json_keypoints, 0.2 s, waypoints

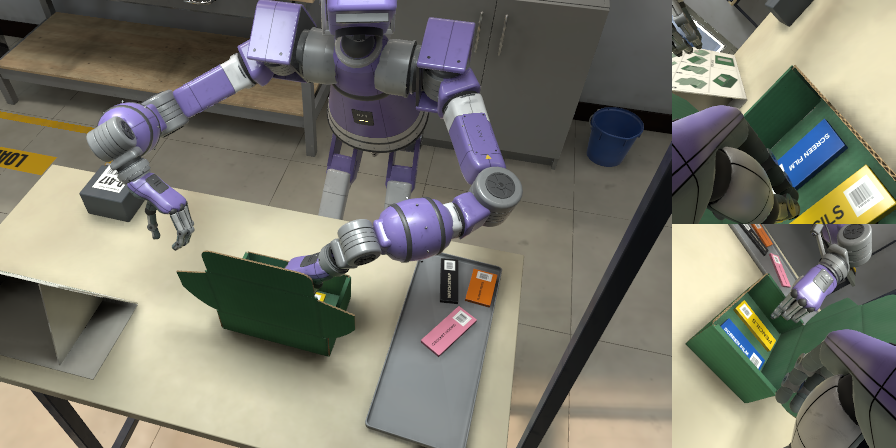R 543 -280 990, 35 -1 -94, 2 100 0, 43, tips 15 18 124, 21 75 125, 4 76 125, -12 76 122. L 539 2 878, 18 -4 -98, 3 100 -4, 0, tips 15 -42 124, 18 -51 126, 7 -45 63, -10 -42 57. Base. Camera 1225 287 1916, -64 -20 -74, -28 96 -2
{"right": {"points": [500.4, -279.3, 1102.5, 541.8, -311.7, 990.2, 543.2, -249.1, 990.1], "thumb": [14.9, 17.8, 124.3], "index": [21.0, 75.3, 125.1], "middle": [3.8, 75.5, 125.2], "ring": [-12.1, 76.0, 121.7]}, "left": {"points": [517.9, 6.8, 996.3, 539.8, 11.5, 878.0, 539.1, -8.4, 878.7], "thumb": [14.5, -41.8, 124.4], "index": [18.0, -51.0, 125.5], "middle": [6.6, -44.9, 63.3], "ring": [-9.8, -42.5, 56.7]}, "base": [0.0, 0.0, 0.000]}

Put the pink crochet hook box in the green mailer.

{"right": {"points": [500.2, -279.2, 1102.6, 541.7, -311.7, 990.3, 543.1, -249.0, 990.2], "thumb": [15.3, 18.4, 124.0], "index": [21.0, 75.4, 125.1], "middle": [3.8, 75.7, 126.0], "ring": [-12.1, 75.8, 121.6]}, "left": {"points": [510.4, 26.1, 1020.5, 536.9, 29.2, 903.1, 535.4, 9.3, 903.9], "thumb": [16.4, -53.4, 120.0], "index": [19.2, -39.1, 120.6], "middle": [6.6, -45.0, 62.8], "ring": [-9.8, -42.4, 56.7]}, "base": [-0.2, -0.1, 0.000]}
